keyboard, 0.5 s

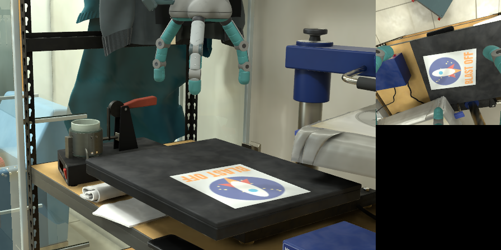R 25 162 1153, 0 100 -1, 10 1 99, 172, tips 0 -96 179, 83 48 180, -83 48 180. Camera 408, 0 22 98, 100 -2 0

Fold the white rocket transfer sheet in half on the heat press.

> d75 f73 w17 k3 q14 x33 thumb 0 10 0 index -17 -9 0 middle 17 -9 0
